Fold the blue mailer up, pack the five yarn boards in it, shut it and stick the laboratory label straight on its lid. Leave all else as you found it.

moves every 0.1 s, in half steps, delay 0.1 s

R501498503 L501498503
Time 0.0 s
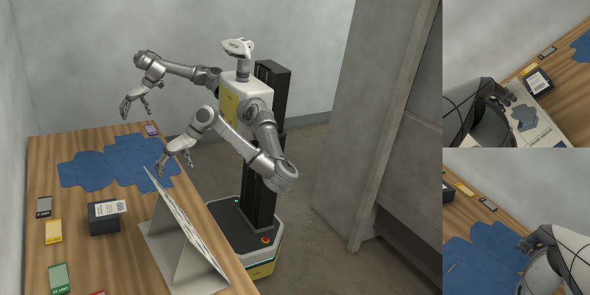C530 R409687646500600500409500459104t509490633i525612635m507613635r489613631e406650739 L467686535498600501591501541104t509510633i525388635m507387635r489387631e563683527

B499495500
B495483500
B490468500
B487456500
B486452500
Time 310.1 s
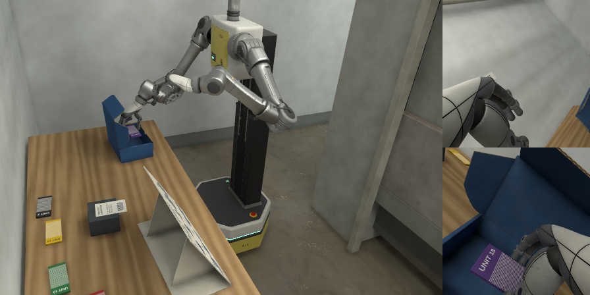C530 R394722676499600501412500452050t513515634i525581635m507582635r489547560e435692772 L449640593436576513574565486034t515474634i525424636m506424635r489424631e571662602

R496554498t499514498e506504501
R501554503t499514498
R501550503t499514498
R501540503498500499500t499514498
R501532503t499514498
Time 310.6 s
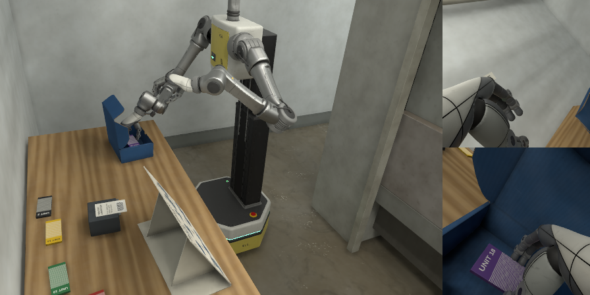C530 R392737673499600501412500452050t513515634i525581635m507582635r489547560e436692771 L449640594436576513574565486034t515474634i525424636m506424635r489424631e571662602

R502526505t499514498
R502522505t499514498
R501516503t499514498
R499510502t499514498
R501504503t499514498
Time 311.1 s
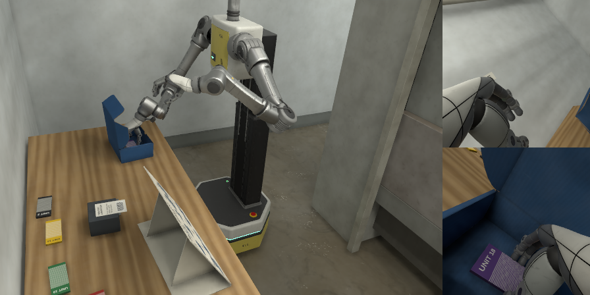C530 R392745673500600500412500452050t513515634i525581635m507582635r489547560e438693771 L449640594436576513574565486034t515474634i525424636m506424635r489424631e571662602

Rt499514499i500494500
Rt499514499
Rt499514498
Rt499508499i500497499m500497499
R501498503t500501500i500500499m500499500
Rt500499500i500501500m500501500
R499494502
R501484503t500499500i500501500m500501500
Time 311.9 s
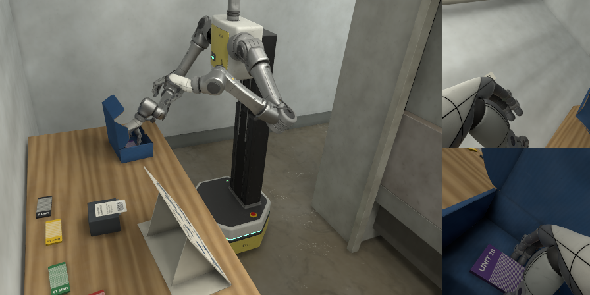C530 R392745673500600500412500452052t513514634i526582635m507583635r489547560e438694771 L448640593436576513574565486034t515474634i525424636m506424635r489424631e571662602

R503468504i500501500m500501500
R506448507t499496500i500506500m500505500r500499502e484490506
R511428510t499495500i500508500m500508500r500498505
R515418509t500497500r500499506
R518420508r500499506
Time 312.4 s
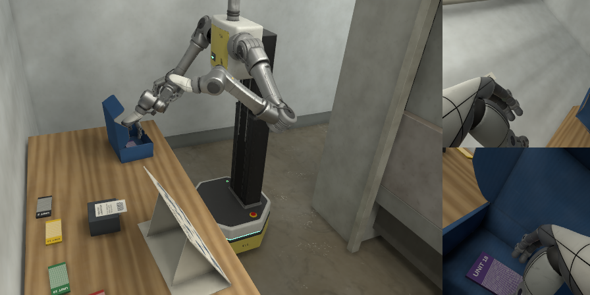C530 R394733674499600500412499452064t512509634i526589635m507590635r489545564e436692773 L448640593436576513574565486034t515474634i525424636m506424635r489424631e571662602

R516430508t500501500r500499505
R512448508r500498504
R508466506r500499503
R505484504
hold
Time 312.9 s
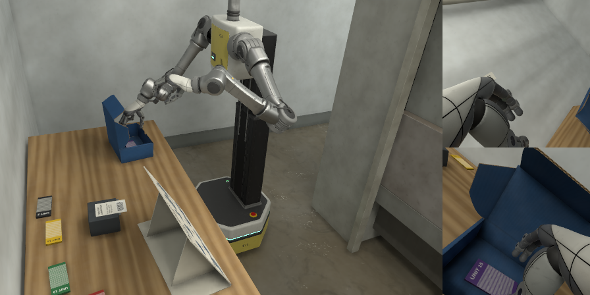C530 R397719675499600500412499452065t512510634i526591635m507592635r489544571e434691773 L449640593436576513574565486034t515474634i525424636m506424635r489424631e571662602

R502498501
hold
hold
Re487492500
Re457472511
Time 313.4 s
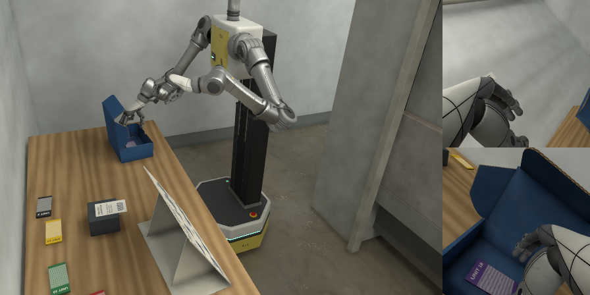C530 R397719675500600500412500452065t512510634i526591635m507592635r489544571e434691773 L449640593436576513574565486034t515474634i525424636m506424635r489424631e571662602

Re428448517
Re415430517
Re414422513
R501496503e420416505
Re426410498
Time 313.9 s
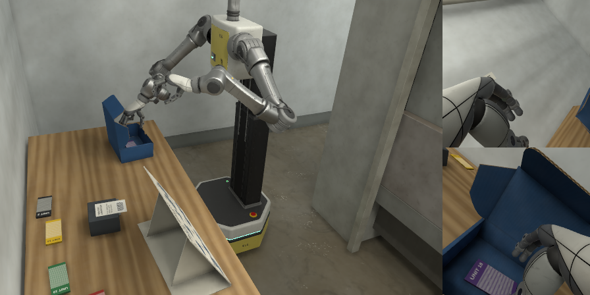C530 R397719675499600500412499452065t512510634i526591635m507592635r489544571e417678777 L448640594436576513574565486034t515474634i525424636m506424635r489424631e571662602

Re434408491
R498498504e458438491
hold
hold
hold
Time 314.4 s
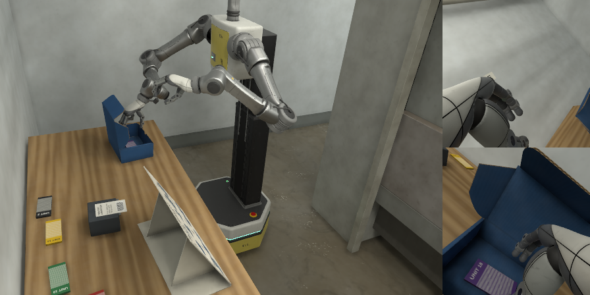C530 R397719675499600500412499452065t512510634i526591635m507592635r489544571e404661776 L448640593436576513574565486034t515474634i525424636m506424635r489424631e571662602

hold
R510476502
R518450504
R526424506500498500500e483470494
R530408507501498498500e478460490
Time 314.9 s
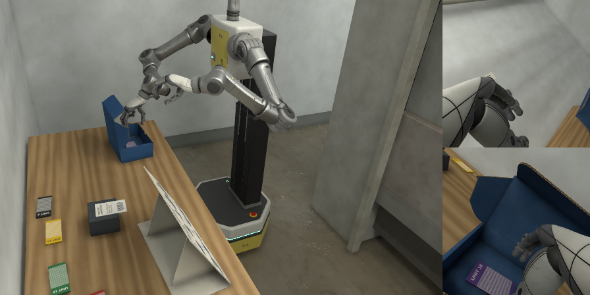C530 R399712675500600500412499452065t512510634i526591635m507592635r489544571e404660776 L448640593436576513574565486034t515474634i525424636m506424635r489424631e571662602

R529394505e476454484
R523390502e479452479
R517388501e481448475
R515392501e481446475
R514400502
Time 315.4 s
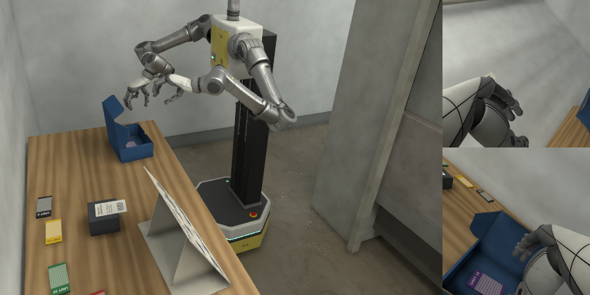C530 R405685676500600499413500451065t512510634i526591635m507592635r489544571e398649773 L449640593436576513574565486034t515474634i525424636m506424635r489424631e571662602

R513410501
R509426500
R505446498
R503470499
hold
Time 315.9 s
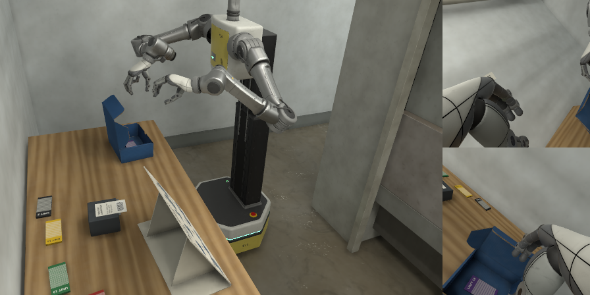C530 R407666675500600500413500451065t512510634i526591635m507592635r489544571e395638768 L449640593436576513574565486034t515474634i525424636m506424635r489424631e571662602

hold
R500498504
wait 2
E491501
E467506
E435513
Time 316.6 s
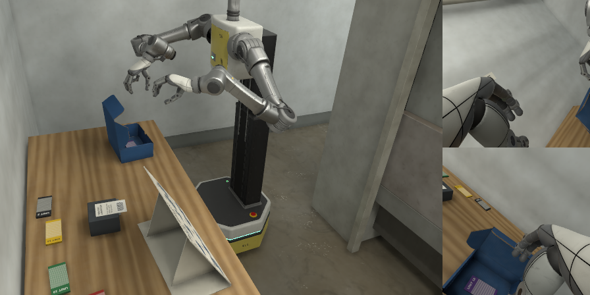C530 R407666675500600500413500451065t512510634i526591635m507592635r489544571e395638768 L449640593436576513574565486034t515474634i525424636m506424635r489424631e571662602

E409518
E402520
E417516
E448510
hold
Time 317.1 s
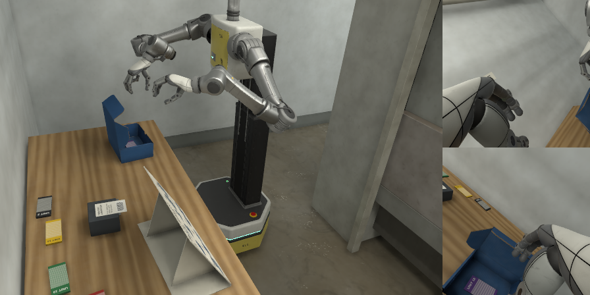C530 R407666675500600500413500451065t512510634i526591635m507592635r489544571e395638768 L449640593436576513574565486034t515474634i525424636m506424635r489424631e571662602

hold
hold
hold
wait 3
B502504501
B505510504
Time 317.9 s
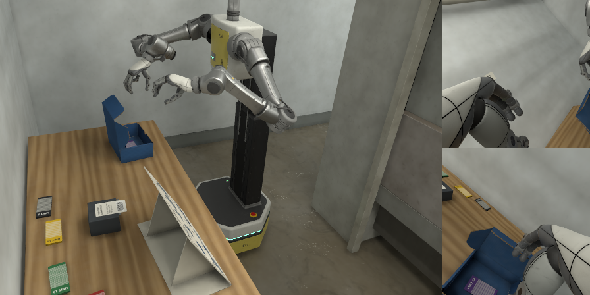C530 R407666675500600500413500451065t512510634i526591635m507592635r489544571e395638768 L449640593436576513574565486034t515474634i525424636m506424635r489424631e571662602

B509517506
B513523509
B516530511
B518536513
B521541514
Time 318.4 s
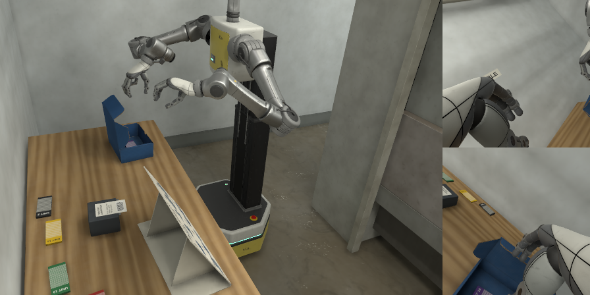C530 R408666661500600500414500449065t512510634i526591635m507592635r489544571e393638753 L451640581436576511575565488034t515474634i525424636m506424635r489424631e574662592

B524546516
B526551518
B528555520
B530558522
B532561523
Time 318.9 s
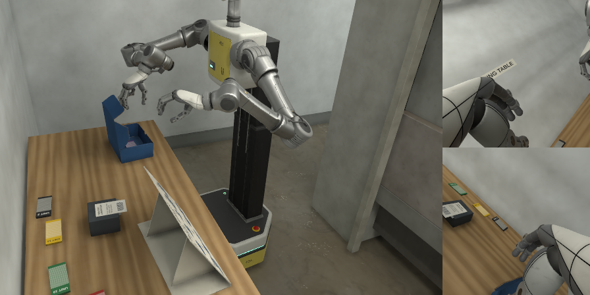C530 R412666630500600500417500444065t512510634i526591635m507592635r489544571e392638717 L459640552435576508575565492034t515474634i525424636m506424635r489424631e582662567

B533564523
B533566523
B533566524
B534567524
B534566524
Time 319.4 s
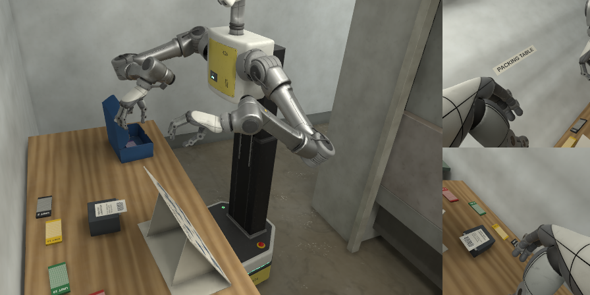C530 R422666578500600500422500437065t512510634i526591635m507592635r489544571e394638668 L476640505435576502576565499034t515474634i525424636m506424635r489424631e596662535

B534565524
B532563523
B531562522
B530559521
B528554520
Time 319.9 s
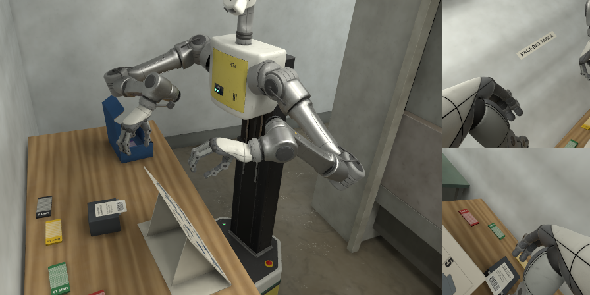C530 R435666532500600500428501430065t512510634i526591635m507592635r489544571e399638619 L496640463435576496576565505034t515474634i525424636m506424635r489424631e613662503

B526550518
B524546516
B521540515
B518535513
B515529511
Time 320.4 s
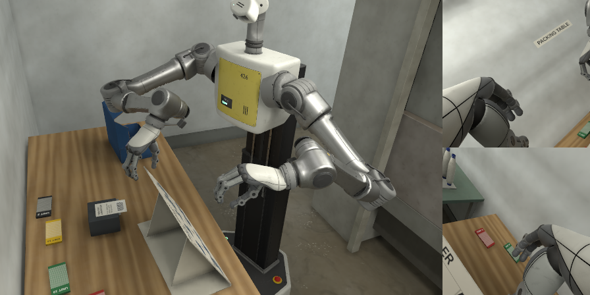C530 R448666497500600500433501426065t512510634i526591635m507592635r489544571e406638582 L513640433435576492575565510034t515474634i525424636m506424635r489424631e627662480

B512523508
B509516506
B505510503
hold
hold
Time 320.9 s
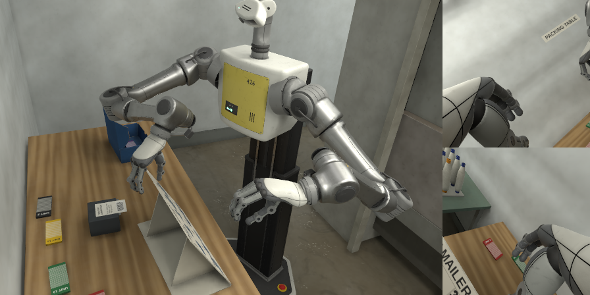C530 R454666482500600500435500424065t512510634i526591635m507592635r489544571e410638566 L521640420435576490575565512034t515474634i525424636m506424635r489424631e633662470

hold
hold
hold
hold
hold
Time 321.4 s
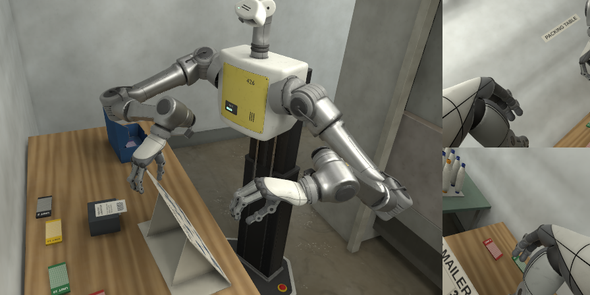C530 R454666483500600500435500424065t512510634i526591635m507592635r489544571e411638566 L521640420435576490575565512034t515474634i525424636m506424635r489424631e633662470

hold
R481498515500502500500
R459502525500504500500
R437506536500508500500
R424508544500510500500
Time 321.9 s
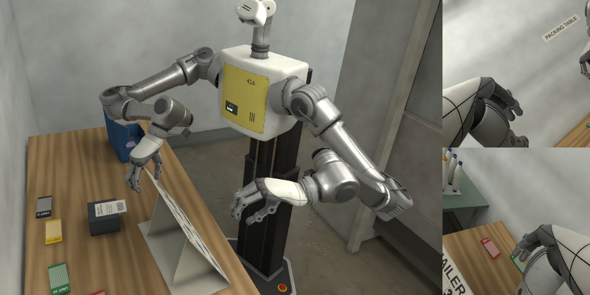C530 R452666484500600500434500425065t512510634i526591635m507592635r489544571e409638569 L521640420435576490575565512034t515474634i525424636m506424635r489424631e633662470

R417508548500510500500
R415508548499510502500e471494577
R417512548499510502500e473492578
R419514549500510500500e477494577
R421518550500512500500e484500575
